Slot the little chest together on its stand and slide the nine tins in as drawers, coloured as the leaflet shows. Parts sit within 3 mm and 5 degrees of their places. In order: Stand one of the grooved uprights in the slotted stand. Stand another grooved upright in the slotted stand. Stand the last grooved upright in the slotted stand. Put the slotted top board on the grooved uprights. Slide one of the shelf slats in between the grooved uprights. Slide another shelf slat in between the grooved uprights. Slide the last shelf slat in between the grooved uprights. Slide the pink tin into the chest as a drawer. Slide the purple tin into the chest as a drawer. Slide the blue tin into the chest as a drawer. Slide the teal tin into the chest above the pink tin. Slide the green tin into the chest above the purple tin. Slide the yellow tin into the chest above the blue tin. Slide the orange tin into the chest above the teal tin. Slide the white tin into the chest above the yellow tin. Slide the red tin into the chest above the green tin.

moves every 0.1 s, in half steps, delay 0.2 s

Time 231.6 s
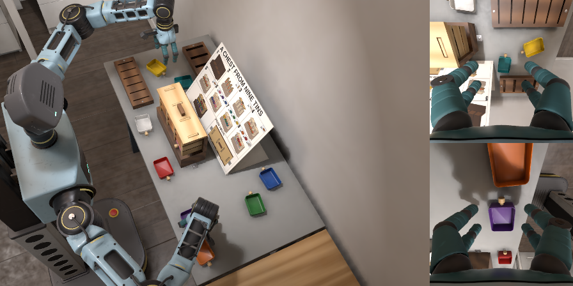C560 R511823353494599514411500455070t519457631i519543631m481543631r481457631e481749279 L476779507500600500459500591071t519543631i519457631m481457631r481544631e402742502

hold
hold
R498508500e505494509
R498520502500502500500
R498536502
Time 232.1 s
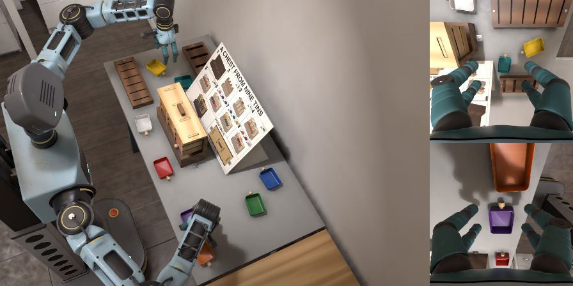C560 R512823351494599513412500453070t519457631i519543631m481543631r481457631e480749279 L476779507500600500459500591071t519543631i519457631m481457631r481544631e402742502

R498546502500504500500
R496548500
R496544500t500506500i500494500m500494500r500506500
R498532500t500512500i500488500m500488500r500512500
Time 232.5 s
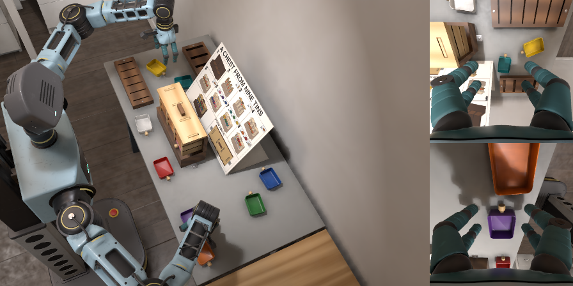C560 R512828352493599513411500454070t519457631i519543631m481543631r481457631e482749280 L476779507500600500459500591071t519543631i519457631m481457631r481544631e402742502

R498520500t500512500i500488500r500512500
R498510500t500504500i500494500m500494500r500506500
Rt500510498i500483497m500482497r500518497
Rt500517496i500473492m500470492r500530492
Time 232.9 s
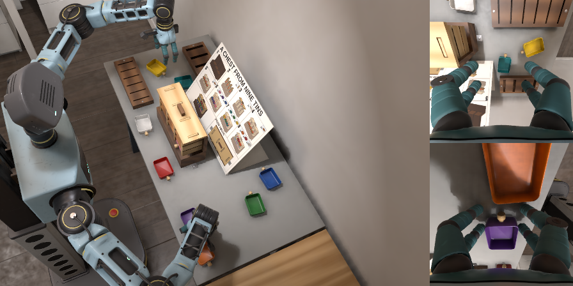C560 R512835352493599513411500455051t519467631i519534631m481536631r481464631e483750282 L476779507500600500459500591071t519543631i519457631m481457631r481544631e402742502

Rt500516496i500475492m500470491r500531491
Rt500493502i500510502m500496500r500504500
Rm500496500r500505500
R498496498m500495500r500506500
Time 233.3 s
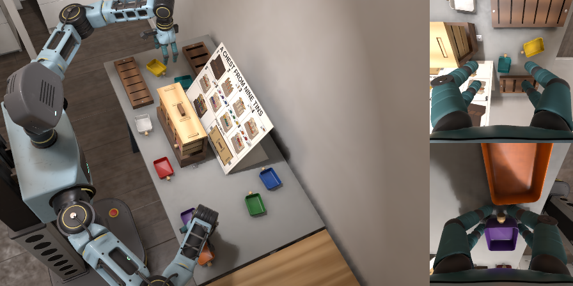C560 R511835352494599513411500455020t519480629i519515627m481534631r481466631e483750282 L476779507500600500459500591071t519543631i519457631m481457631r481544631e402742502

R498492498m500493500r500507500
R498484498t500499500m500492500r500508500
R498474500m500491499r500509499
R500462500m500490499r500510499
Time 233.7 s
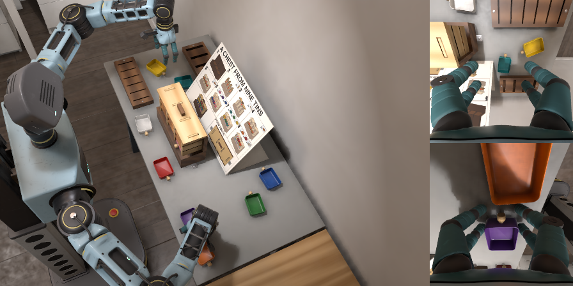C560 R511835352494599513411500455043t519469631i519529631m481535632r481465632e483750282 L476779507500600500459500591071t519543631i519457631m481457631r481544631e402742502

R500454500m500490498r500511498
R498456500m500489498r500512498
R498466500m500488498
R498478500m500487498r500513498
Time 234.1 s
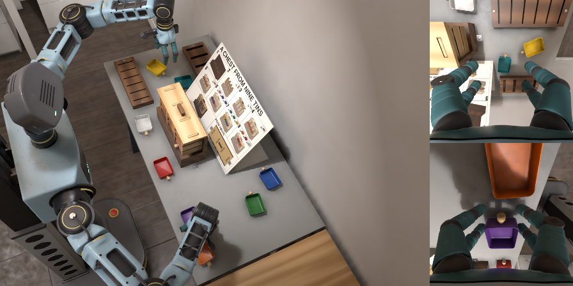C560 R512829352494599513411500455045t519469631i519530631m481535632r481465632e482749280 L476779507500600500459500591071t519543631i519457631m481457631r481544631e402742502

Rm500486498
R498496500m500485497r500514497
Rr500515497
Rm500484497r500516497
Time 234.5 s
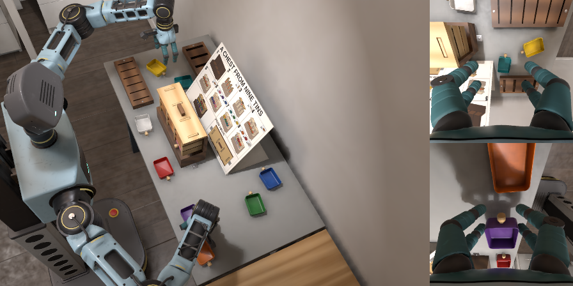C560 R511825352494599513411500455045t519469631i519530631m481535632r481466632e481749279 L476779507500600500459500591071t519543631i519457631m481457631r481544631e402742502

Rm500483497
R491498507500504500500r500517497
R482498520500512500500m500482497r500518497
R461494546500526500500m500481496r500519496e518492520
R440492574502544498500e529488531
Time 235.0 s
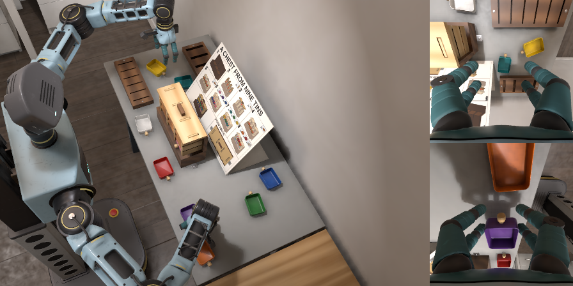C560 R511825352494599513410500456045t519469631i519530631m481535631r481466631e481749279 L476779507500600500459500591071t519543631i519457631m481457631r481544631e402742502

R421488598502556498500m500480496r500520496e545482551
R410488613504566498500m500479496r500521496
R403486621504570500500m500479495
R399488624506570501500m500478495r500522495
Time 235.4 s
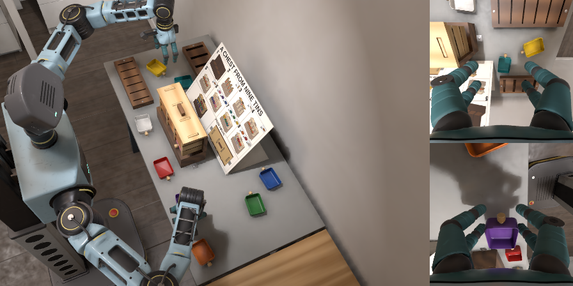C560 R501824365498599514402501480045t519469631i519530631m481534631r481466631e485747284 L476778507500600500459500591071t519543631i519457631m481457631r481544631e402742502

R399488624506570501500m500477495e564494639
R399488624506572501500r500523495e556494657
R399486624506572499500m500476494r500524494e542496671
R398486626506572499500m500475494
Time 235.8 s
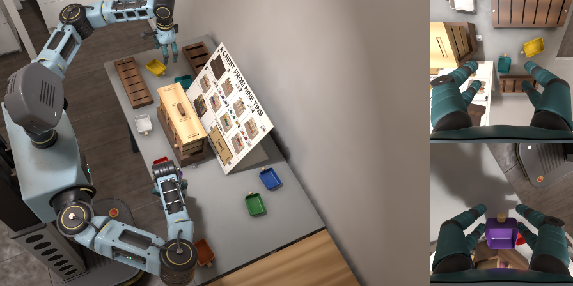C560 R484822386505599515402502522045t519469631i519530631m481534631r481466631e496745303 L476779507500600500459500591071t519543631i519457631m481457631r481544631e402742502

R404486629506572499500r500525494
R416486632506572501500m500474494r500526494
R436484632506568501500m500473493
R458484630506564501500r500527493e455510640
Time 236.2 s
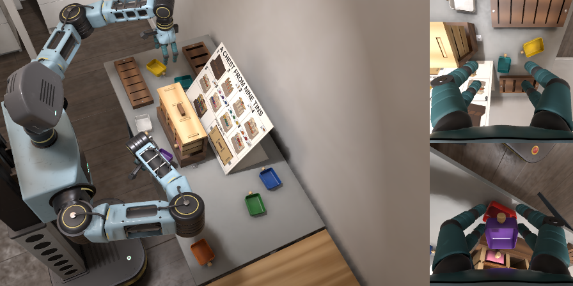C560 R468820407513598513420503560045t519469631i519530631m481534631r481466631e501745334 L476779507500600500459500591071t519543631i519457631m481457631r481544631e402742502

R476486616506556499500m500472493e454510614
R488488593506544499500r500528493e459508584
R495490566504530498500m500471492r500529492e470508555
R500494540504518500500e481506532
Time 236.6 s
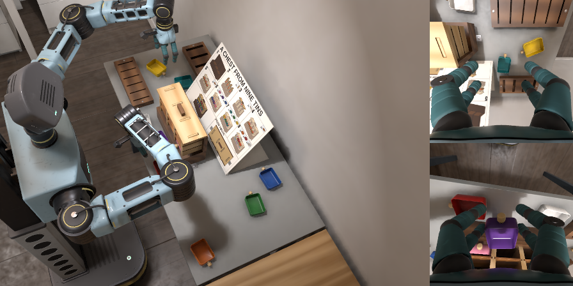C560 R461818428517598509447502585045t519469631i519530631m481534631r481466631e494748359 L476779508500600500459500591071t519543631i519457631m481457631r481544631e402742502

R502494522502510500500m500470492r500530492e490504515
Re495502508
R500498502502502500500m500469491r500531491
Rm500468491r500532491
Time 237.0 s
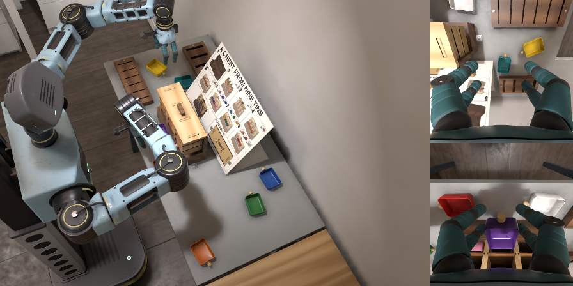C560 R461817435518598508457501590045t519469631i519530631m481534631r481466631e490749367 L476779507500600500459500591071t519543631i519457631m481457631r481544631e402742502

hold
Rm500467490r500533490
hold
Rm500466490r500534490
Rm500465489
R498498496r500535489
hold
Rm500464488r500536488
hold
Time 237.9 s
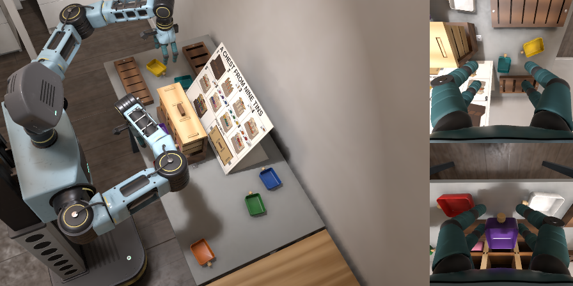C560 R461817436518598509458500591045t519469631i519530631m481534631r481466631e490749367 L476779508500600500459500591071t519543631i519457631m481457631r481544631e402742502

Rm500463488r500537488
Rm500462487
Rr500538487
R502500498
R506500499500500498500m500461486r500539486
R510502501
R514502503500502498500m500460486r500540486
R519502506500502498500m500460485
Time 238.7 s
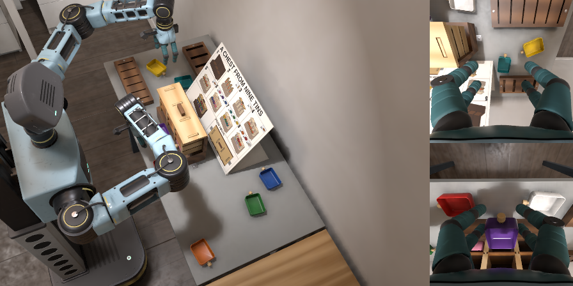C560 R461817436519598509458500591045t519469631i519530631m481534631r481466631e490749367 L476779507500600500459500591071t519543631i519457631m481457631r481544631e402742502

R525502509m500459485r500541485
R531500511
R535500514m500458484r500542484
R541500516
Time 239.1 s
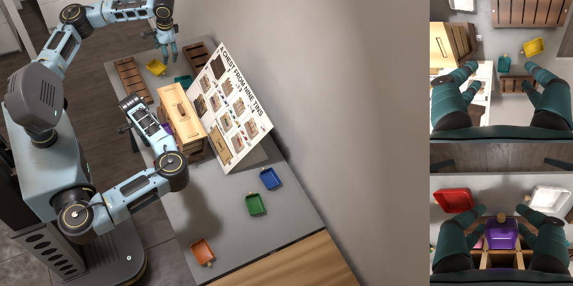C560 R465817437519598508459501591045t519469631i519530631m481534631r481466631e490749367 L476779507500600500459500591071t519543631i519457631m481457631r481544631e402742502

R545500517
R543500517502500498500
R537500514502500496500
R525500509
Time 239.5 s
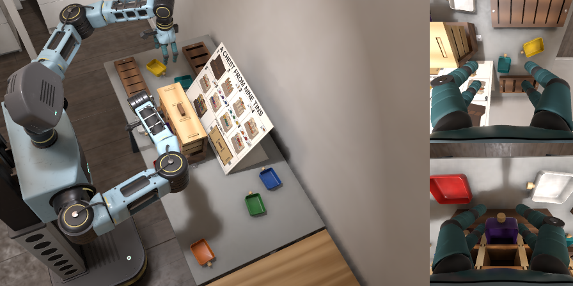C560 R471818440519598508459501591045t519469631i519530631m481534631r481466631e490750367 L476779507500600500459500591071t519543631i519457631m481457631r481544631e402742502

R516500504
R506500501
hold
hold
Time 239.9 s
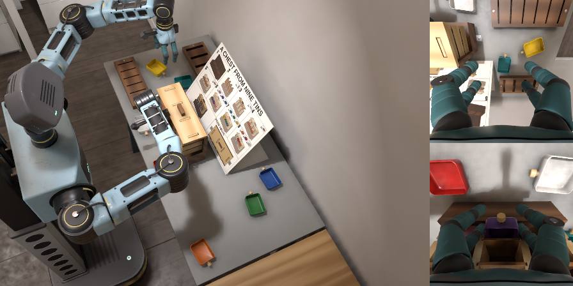C560 R476818443521597509459501591045t519469631i519530631m481534631r481466631e490750367 L476779507500600500459500591071t519543631i519457631m481457631r481544631e402742502

hold
Rt500487500i500513500m500469491r500531491
Rt500478500i500523500m500480497r500520497
Rm500483499r500517499
Rm500487500r500514500
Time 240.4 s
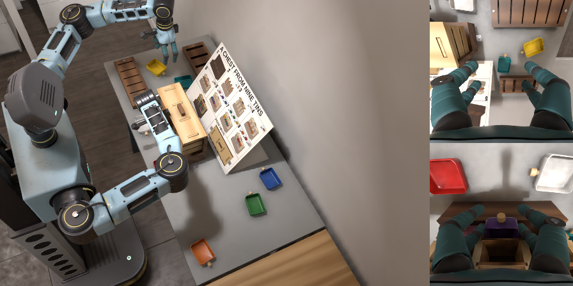C560 R477818443521597509459501591057t519462632i519536631m481534631r481466631e490750367 L476779508500600500459500591071t519543631i519457631m481457631r481544631e402742502

Rm500490500r500510500
R500500498m500493500r500507500
Rt500499500m500497500r500503500
Rm500501500r500500501
Rm500504500r500497500
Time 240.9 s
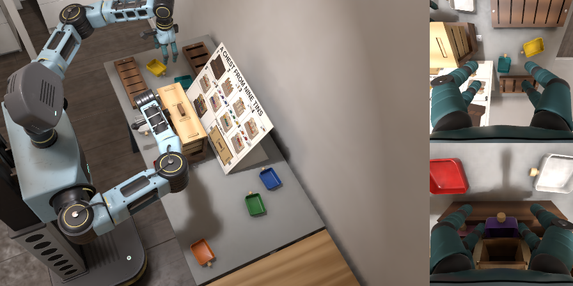C560 R477818443521597509459501591089t519447631i519553631m481535633r481465633e490750367 L476779507500600500459500591071t519543631i519457631m481457631r481544631e402742502

Rm500507500r500494500
Rm500510499r500491499
Rm500513498r500487498
Rm500511498r500488498
Rm500508499
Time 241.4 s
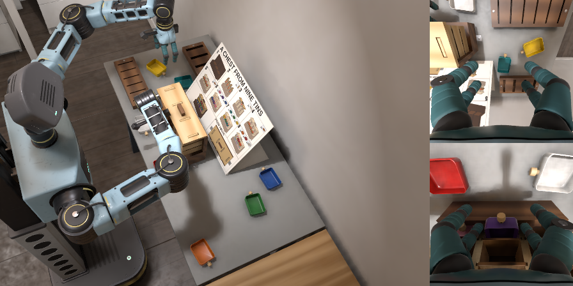C560 R477818443521597509459501591090t519447631i519553631m481543633r481458633e490750367 L476779507500600500459500591071t519543631i519457631m481457631r481544631e402742502

R494498495r500495499
R485498490e502494502
R475498487e500494500
R468500483e500492498
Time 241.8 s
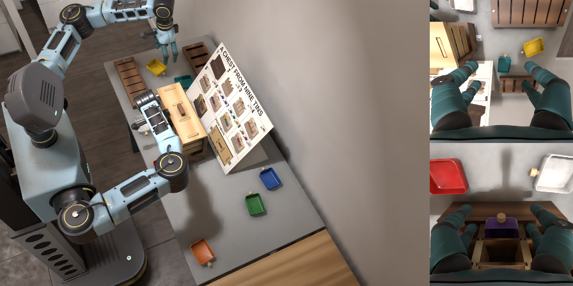C560 R476818443521597509459501591090t519447631i519553631m481552631r481448631e490750367 L476779508500600500459500591071t519543631i519457631m481457631r481544631e402742502

R469500485500500498500t500511500i500488500m500489500r500512500
R477502488503500494500
R487504493505500492500t500511500i500488500m500489500r500512500
R494508495505498490500t500511500i500488500m500489500r500512500
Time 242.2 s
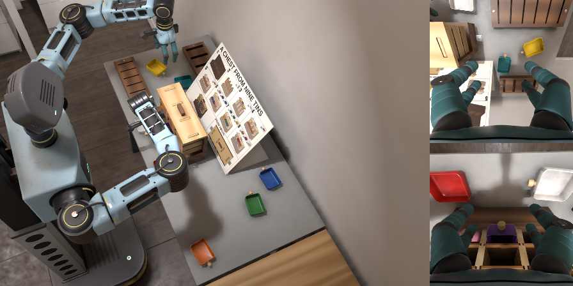C560 R472818441522597509459501591079t519453631i519548631m481548631r481452631e490749367 L476779507500600500459500591071t519543631i519457631m481457631r481544631e402742502

R498508498505498488500t500511500i500488500m500489500r500512500
R498510498505498486500t500512500i500488500m500489500r500512500
R498508498505500488500t500512500i500488500m500488500r500512500
R500506498505500492500t500508500i500490500m500488500r500510500
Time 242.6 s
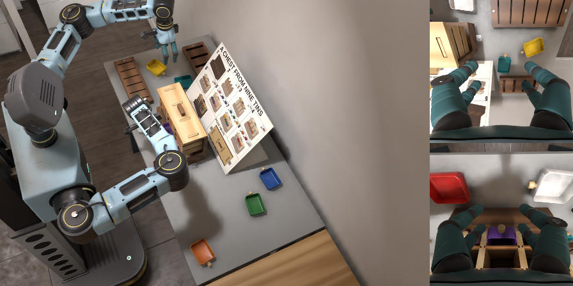C560 R471819440527595512458500591051t519466631i519534631m481535631r481466631e489749367 L476779507500600500459500591071t519543631i519457631m481457631r481544631e402742502

Rt500507498i500489498m500489498r500511498
R502500498502500498500t500504500i500496500m500495500r500504500
R502500498t500508498i500491497m500490497r500510497
R504498498t500514496i500482493m500481493r500518493
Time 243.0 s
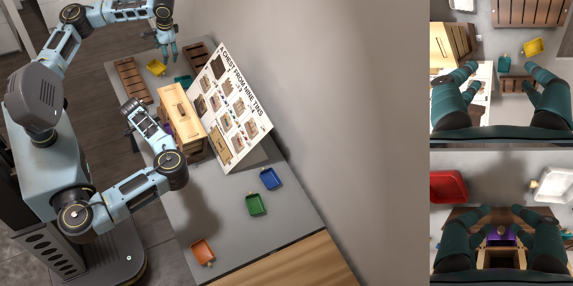C560 R471820440531594515458500591028t519477631i519521630m481522631r481479631e489749367 L476779507500600500459500591071t519543631i519457631m481457631r481544631e402742502

R506498501t500499501i500502501m500501501r500498501
R510498503t500494502
R515498506m500510503r500490503
R521498506m500505501r500495501
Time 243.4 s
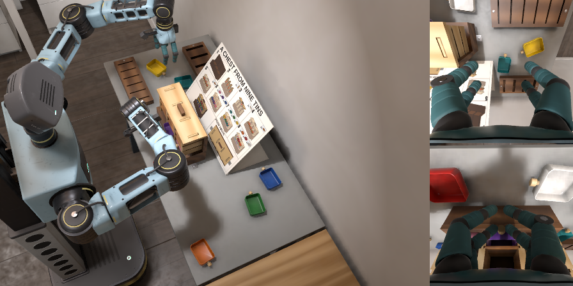C560 R472820441532594515458500591013t519484630i519514629m481515629r481485629e489749367 L476779507500600500459500591071t519543631i519457631m481457631r481544631e402742502

R525498509m500502500
R523500508
R519500506
R514498503
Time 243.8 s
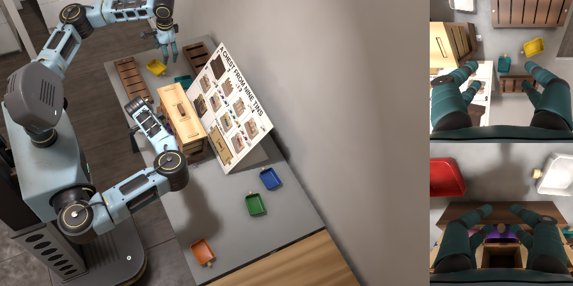C560 R476820442532594515458500591026t519479631i519521631m481522631r481478631e489749367 L476779507500600500459500591071t519543631i519457631m481457631r481544631e402742502

R508498501r500501500
hold
hold
hold
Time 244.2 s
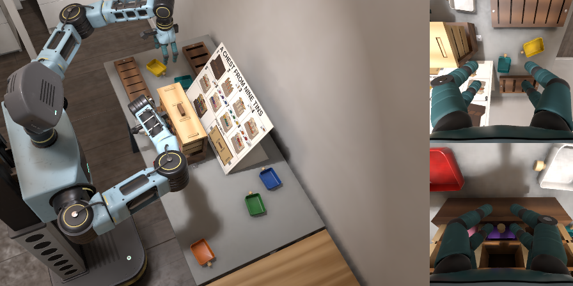C560 R478820443532594515458500591026t519479631i519521631m481522631r481478631e489749367 L476779507500600500459500591071t519543631i519457631m481457631r481544631e402742502

Rm500499500
hold
R498498498
R489498493
R477498488
R470498481500502500500
R470498475502506502500t500494500i500506500m500506500r500494500
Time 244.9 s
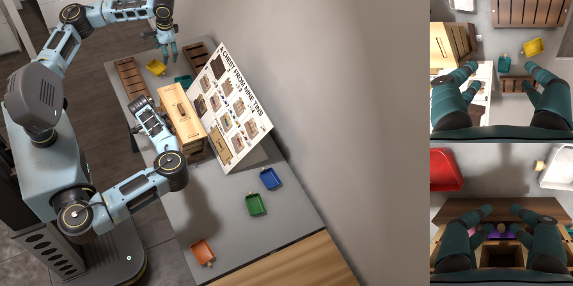C560 R477820443532594515458500591026t519479631i519521631m481521631r481478631e489749367 L476779508500600500459500591071t519543631i519457631m481457631r481544631e402742502

R477496453503516510500t500482500i500518500m500518500r500482500
R485494430506528519500t500480500i500520500m500520500r500480500e532500443 Le506500499
R498494399511544531500e546500402
R513492379514556540500e552508369
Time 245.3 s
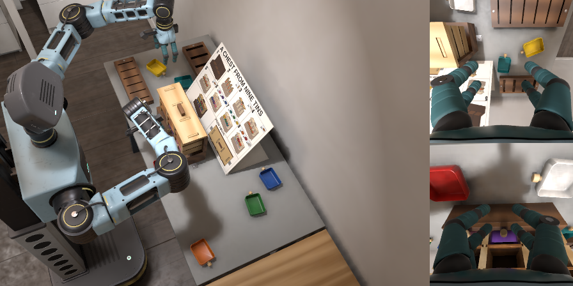C560 R473820440532594515460499592033t519475631i519524631m481524631r481476631e490749365 L476779508500600500459500591071t519543631i519457631m481457631r481544631e402742502

R524492368516564544500
R530490368515568546500m500502500
R545484380515568546500
R563478394513568548500
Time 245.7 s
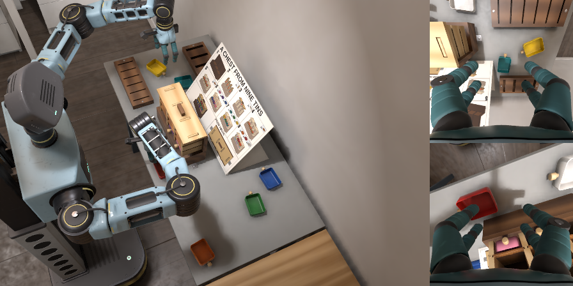C560 R474819424518597515485488598067t519458631i519541631m481541631r481459631e499750345 L476779508500600500459500591071t519543631i519457631m481457631r481544631e402742502

R587468415515568548500
R606462429515568548500
R617456440515568546500
R618456444515568546500e470498418
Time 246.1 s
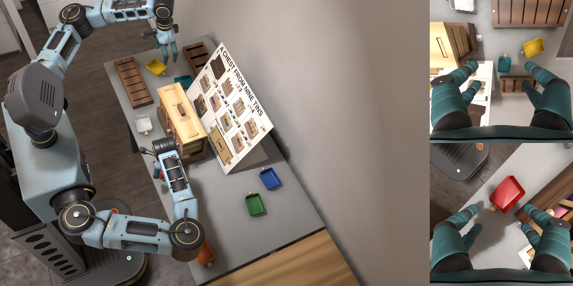C560 R482816405498598521529481594068t519458631i519542631m481542631r481458631e500753316 L476779507500600500459500591071t519543631i519457631m481457631r481544631e402742502

R614456448516564542500e474496439
R604460453514558538500e479494454
R585466461513548532500e485500470
R564474468509538525500
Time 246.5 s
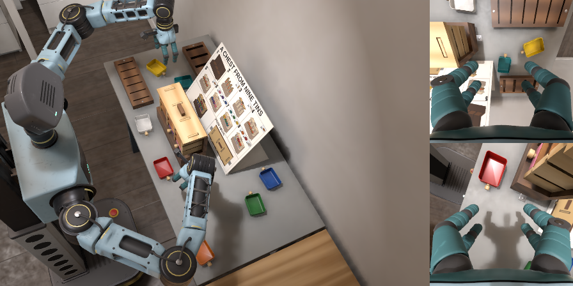C560 R503808394480592535571489569068t519458631i519542631m481542631r481458631e495753300 L476779507500600500459500591071t519543631i519457631m481457631r481544631e402742502

R542482478506526517500
R526490487503516508500
hold
hold
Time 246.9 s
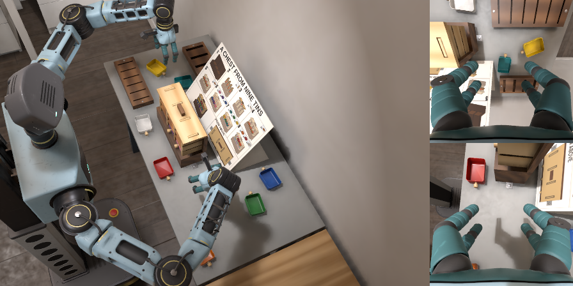C560 R515803389476586545586498550068t519458631i519542631m481542631r481458631e493753296 L476779507500600500459500591071t519543631i519457631m481457631r481544631e402742502

hold
R498498498500500500500
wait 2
R498500500 B503500500
B512500500
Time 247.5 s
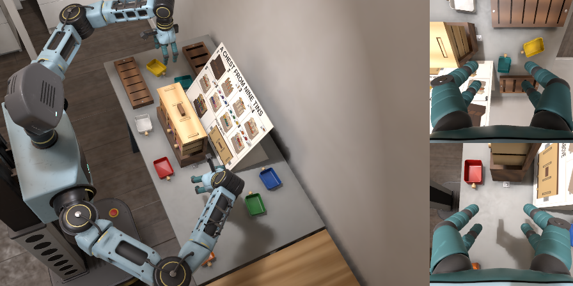C560 R518802388476585547589500546068t519458631i519542631m481542631r481458631e493753295 L476779507500600500459500591071t519543631i519457631m481457631r481544631e402742502

B524500500
L506504501500500500500 B535500500
B543500500
B547500500
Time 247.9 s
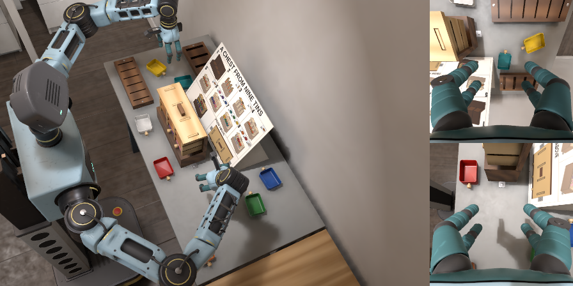C560 R523802391476585547589499546068t519458631i519542631m481542631r481458631e498754298 L481778510500600500459500591071t519543631i519457631m481457631r481544631e406742504

B546500500
B542501500
L492494497 B534501500
R494496497 B523500500
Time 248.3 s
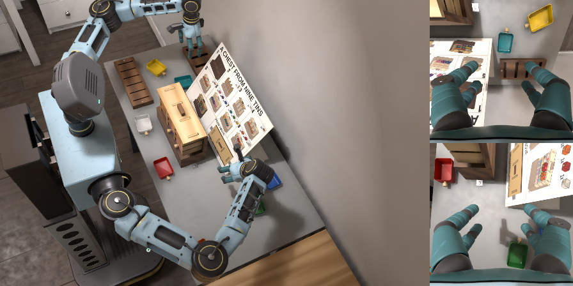C560 R542803399475585547589500546068t519458631i519542631m481542631r481458631e515754306 L501779518500600500459500591071t519543631i519457631m481457631r481544631e424742512

B510500500
hold
hold
hold
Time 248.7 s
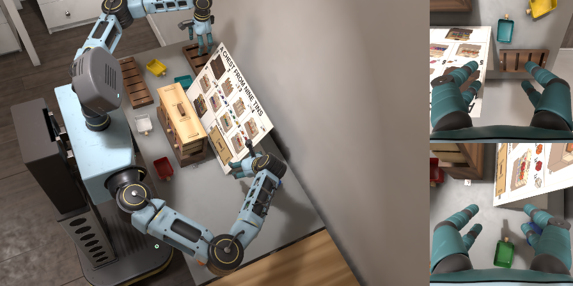C560 R550803403476585547589500546068t519458631i519542631m481542631r481458631e524753310 L508779522500600500459500591071t519543631i519457631m481457631r481544631e432742517

hold
hold
hold
hold
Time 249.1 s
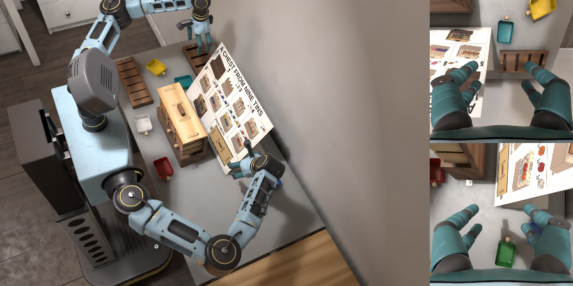C560 R549803403476585547589500546068t519458631i519542631m481542631r481458631e524753310 L507779522500600500459500591071t519543631i519457631m481457631r481544631e433742516

R513506495
R533516495
R564534501
R586548509
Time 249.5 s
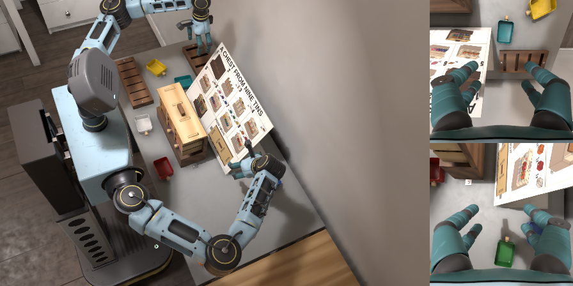C560 R550803402476585547589500546068t519458631i519542631m481542631r481458631e524754310 L507778521500600500459500591071t519543631i519457631m481457631r481544631e433742516

R598558526
R596562544
R581556555
R565548553
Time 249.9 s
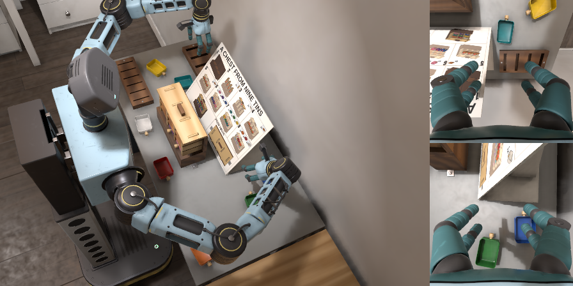C560 R562810404475584547588501547068t519458631i519542631m481542631r481458631e528757319 L507779522500600500459500591071t519543631i519457631m481457631r481544631e433742516

R542534541
R526520525
R511508511
hold
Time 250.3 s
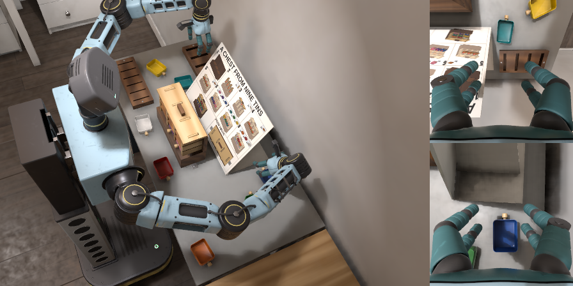C560 R575819413474584547588501547068t519458631i519542631m481542631r481458631e531762336 L507779522500600500459500591071t519543631i519457631m481457631r481544631e433742516

R500500500
hold
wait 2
R498508500
R498520498
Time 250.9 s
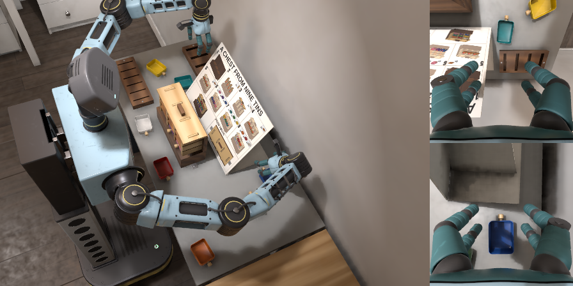C560 R576820415476585547589500546068t519458631i519542631m481542631r481458631e531762339 L507779522500600500459500591071t519543631i519457631m481457631r481544631e433742516

R496536498
R496548498e498518518
R496550498e498518520
R498544498t500506500i500494500m500495500r500506500e498518522
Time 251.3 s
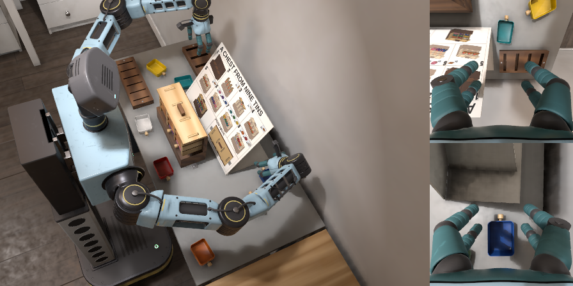C560 R576823415476585547589500546068t519458631i519542631m481542631r481458631e531764340 L507779522500600500459500591071t519543631i519457631m481457631r481544631e433742516

R496532500500500500500t500512500i500489500m500489500r500511500e498514520
R498520498t500507500i500493500m500493500r500507500
R498510498t500507499i500489499m500489499r500511499
Rt500513497i500477495m500476495r500524495
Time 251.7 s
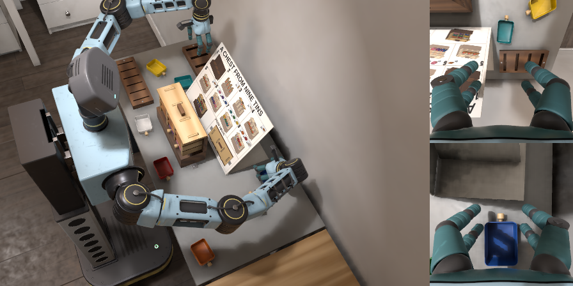C560 R576831415475585547589500546058t519463631i519538631m481538631r481462631e531766343 L507779522500600500459500591071t519543631i519457631m481457631r481544631e433742516

Rt500521494i500467489m500464489r500536489
Rt500514496i500477492m500469491r500531491
Rt500491503i500515504m500495500r500504500
hold
